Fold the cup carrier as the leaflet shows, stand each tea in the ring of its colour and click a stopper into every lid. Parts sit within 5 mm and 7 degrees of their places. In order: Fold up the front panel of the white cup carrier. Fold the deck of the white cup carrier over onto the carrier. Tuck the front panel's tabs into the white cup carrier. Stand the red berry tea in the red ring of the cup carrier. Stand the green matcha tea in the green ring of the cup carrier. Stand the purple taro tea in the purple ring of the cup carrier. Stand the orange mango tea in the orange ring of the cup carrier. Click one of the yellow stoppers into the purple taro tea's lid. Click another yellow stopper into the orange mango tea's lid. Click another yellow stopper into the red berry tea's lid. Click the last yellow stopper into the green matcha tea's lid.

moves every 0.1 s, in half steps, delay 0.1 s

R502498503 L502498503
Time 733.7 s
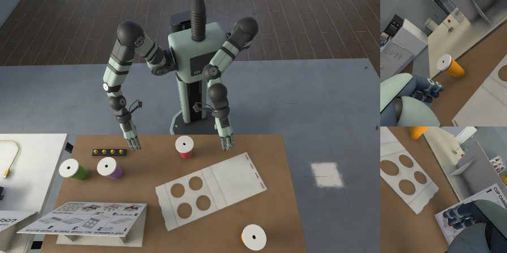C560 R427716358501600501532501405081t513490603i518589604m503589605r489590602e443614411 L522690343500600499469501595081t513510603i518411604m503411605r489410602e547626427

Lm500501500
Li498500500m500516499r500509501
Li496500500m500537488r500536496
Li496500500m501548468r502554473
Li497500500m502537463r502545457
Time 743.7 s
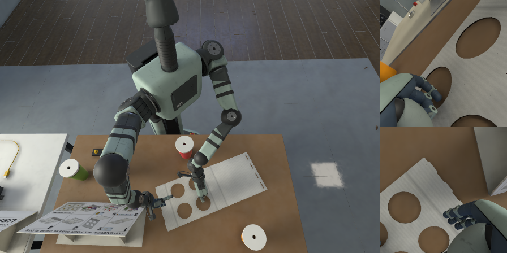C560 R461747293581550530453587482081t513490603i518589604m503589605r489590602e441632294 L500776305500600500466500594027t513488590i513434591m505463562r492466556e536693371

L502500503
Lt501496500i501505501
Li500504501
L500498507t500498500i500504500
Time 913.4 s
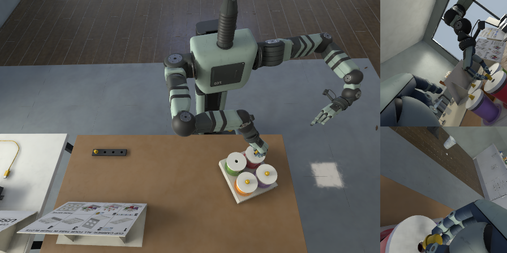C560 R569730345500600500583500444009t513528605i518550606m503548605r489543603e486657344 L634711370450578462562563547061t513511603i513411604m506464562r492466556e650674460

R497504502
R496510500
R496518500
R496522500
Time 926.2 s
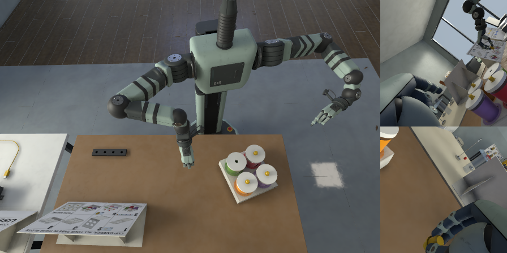C560 R494727333500600501517501401008t513528604i518548605m503549605r489543602e431653360 L634711370451578462562563548061t513511603i513411604m506464562r492466556e650674460

R622484543500480500500e668410464
R622484525499480498500e641446483
R626486499499480498500
R626494488502478499500
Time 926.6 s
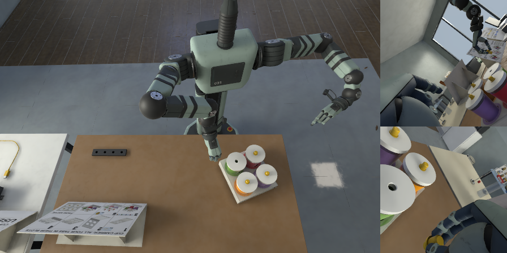C560 R522724339499600499531500405008t513528604i518548605m503549605r489543602e465635349 L635711370450578462562563547061t513511603i513411604m506464562r492466556e650674460

R613504486502480499500
R574524491500488500500
R534540498499494498500
R505532501499498498500
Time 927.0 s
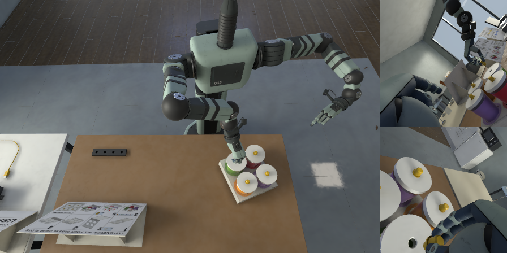C560 R544725336499600500543501410008t513528604i518548605m503549605r489543602e482637348 L635711370450578462562563547061t513511603i513411604m506464562r492466556e650674460

R497512502
hold
hold
hold
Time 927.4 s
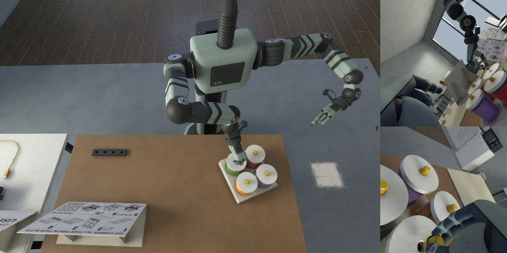C560 R545730336500600500544500410008t513528604i518548605m503549605r489543602e484640347 L634711370450578462562563547061t513511603i513411604m506464562r492466556e650674460

hold
hold
R496498500
hold
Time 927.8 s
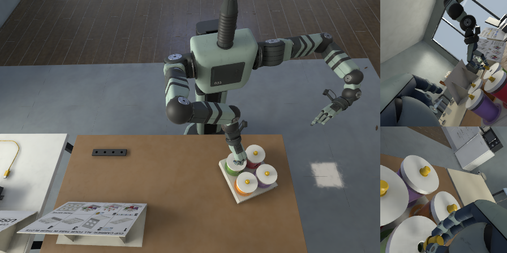C560 R546730336500600500544500410008t513528604i518548605m503549605r489543602e484640347 L635711370450578462562563547061t513511603i513411604m506464562r492466556e650674460

Rt502514495i499488495
hold
hold
R498508504491500493500
R497516507486500488500e503526493
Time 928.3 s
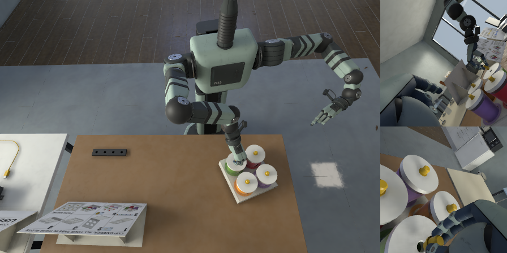C560 R545730336500600500544500410008t513528604i518548605m503548605r489543602e483640347 L634711370450578462562563547061t513511603i513411604m506464562r492466556e650674460

R495522508488500488500
R495522503
R498520501
R498518501
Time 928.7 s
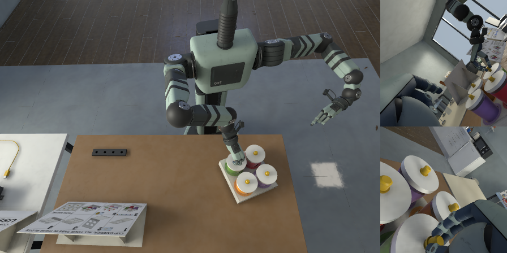C560 R545734337506600493543491410008t513528604i518548605m503549605r489543602e483645345 L634711370450578462562563547061t513511603i513411604m506464562r492466556e650674460

R499514503
R498516504
hold
R497514502501500502500
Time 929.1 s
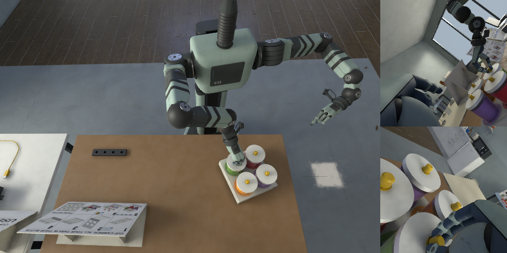C560 R546735336507599492543490410008t513528603i518548605m503548605r489543602e484646345 L634711370450578461562563547061t513511603i513411604m506464562r492466556e650674460

R497508502t501516495i499491497
R498500504
R497494502
R497490502
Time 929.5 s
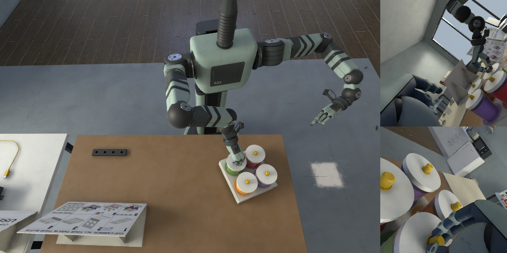C560 R546735337506600492543490410008t513528603i517548605m503549605r489543602e484646345 L634711370450578462562563547061t513511603i513411604m506464562r492466556e650674460

hold
Rt502515495i500489496m500493497
hold
hold
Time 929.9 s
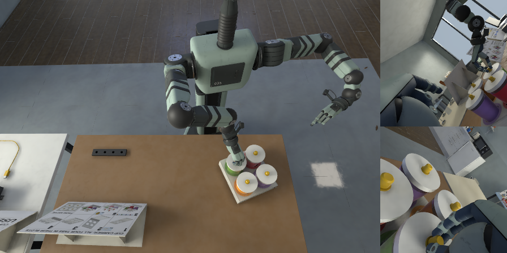C560 R545735336506600493543491410008t513528604i517549606m503549606r489543602e484645345 L634711370450578462562563548061t513511603i513411604m506464562r492466556e650674460

hold
hold
hold
hold
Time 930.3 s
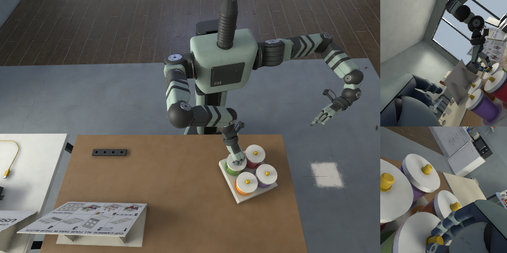C560 R545734337506600492543491410008t513528604i518548605m502549605r489543602e484645345 L634711370450578462562563547061t513511603i513411604m506464562r492466556e650674460

R498498501
R498502501t501514495i499490496m501495497
R498504504t500505499i500497499m500498499
R498504504t500499500i500501500m500501500
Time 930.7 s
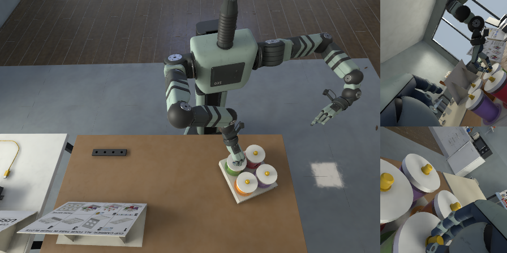C560 R546735336506600492543490410008t513528604i518548605m502549605r489543602e484645345 L634711370450578462562563547061t513511603i513411604m506464562r492466556e650674460

Rr500501500
R495498503t500499500i500501500m500501500r500502500
R495488503t500499500m500501500
R497474502t500496500i500502500m500503500r500504500
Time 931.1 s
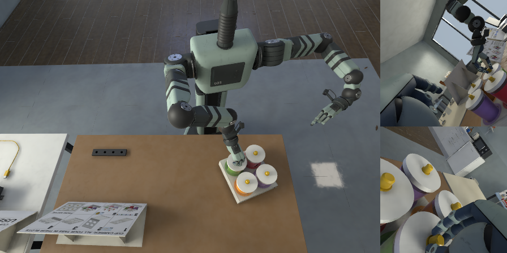C560 R546735337506600492543490410011t513527604i519551606m502550606r489544602e484645345 L634711370450578462562563547061t513511603i513411604m506464562r492466556e650674460

R498454501t500493500i499508499m500508499r500508500
R491438501t500498500i499503499m501502500r500505500e477462509
R463442497503498501500t500497500i499504500m501503500r500508500
R428454489504498502500t500498500m501501500r500507500
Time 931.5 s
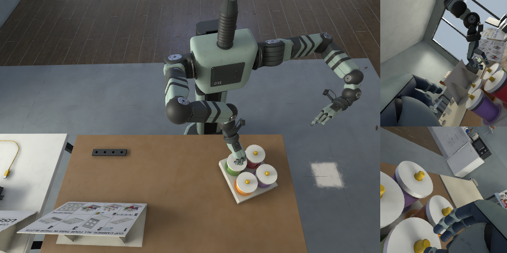C560 R545727336506600492543490410021t513522604i518556605m502556605r489550602e482639347 L634711370450578462562563547061t513511603i513411604m506464562r492466556e650674460

R396470483505496504500t500494500i500505500m500506500r500509500
R378484480505494504500t500498501i500501500m500502500r500504500
R373490479507494503500t500496500i500504500m500504500r500505500e335524543
R374490480508496505500t500498500i500502500m500501500r501502500e342534560
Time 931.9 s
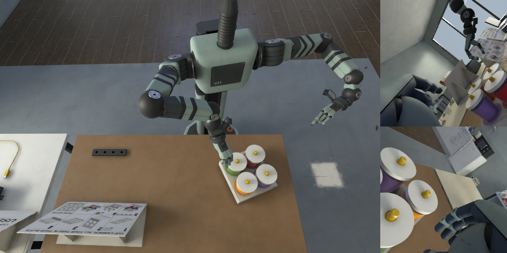C560 R526720333504600495546494411028t513519604i518559605m503559605r489559602e457636351 L634711370450578462562563547061t513511603i513411604m506464562r492466556e650674460

R375490479506496506500t500494500i500505500m500505500r501506500
R384490481505494504500t500492500i500507500m500507500r500508500
R427492488504496502500t500490500i500510500m500510500r500510500
R470498497t500489500i500511500m500511500r500511500
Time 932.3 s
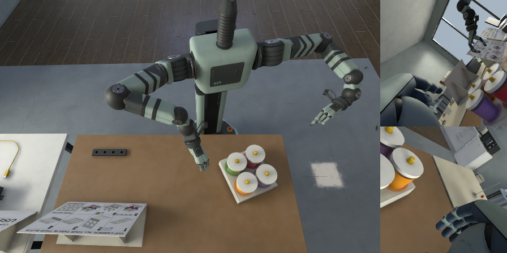C560 R503718329501600499549499413034t513515604i518562605m503562605r490563602e427643366 L634711370450578462562563547061t513511603i513411604m506464562r492466556e650674460

Rt500488500i500511500m500512500r500511500
Rt500488500i500511500m500512500r500511500
Rt500488500i500511500m500512500r500511500
Rt500489499i500509500m500511500r500509500
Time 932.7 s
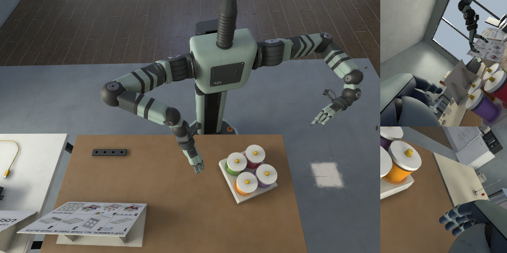C560 R497718328500600500550500413064t513500605i518577606m503577606r490578602e424644369 L635711370450578462562563548061t513511603i513411604m506464562r492466556e650674460

Rt500491498i500509498m500510499r500510499
R497498502t500495499
hold
hold
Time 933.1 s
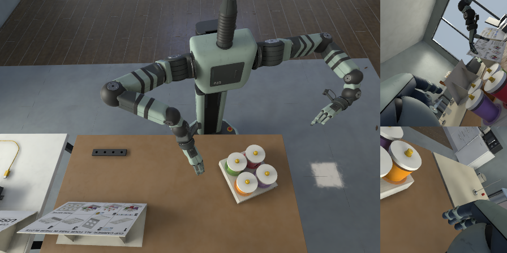C560 R497717328500600500550500413081t512489603i518587605m503590605r489590602e424644369 L634711370450578462562563547061t513511603i513411604m506464562r492466556e650674460

hold
hold
hold
hold
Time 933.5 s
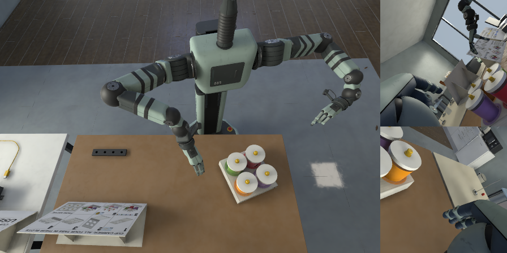C560 R497717328500600500550500413081t513488603i518588605m503591605r489591601e423644369 L634711370450578462562563547061t513511603i513411604m506464562r492466556e650674460

hold
hold
hold
hold
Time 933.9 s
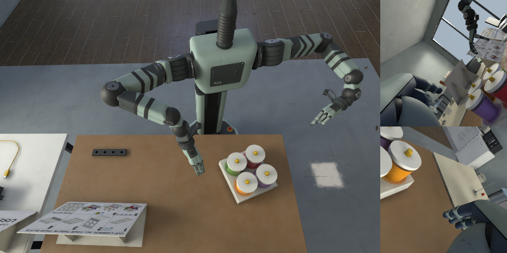C560 R497717328500600500550500413081t512488603i518588605m503591605r489591601e423644369 L634711370450578462562563547061t513511603i513411604m506464562r492466556e650674460

done
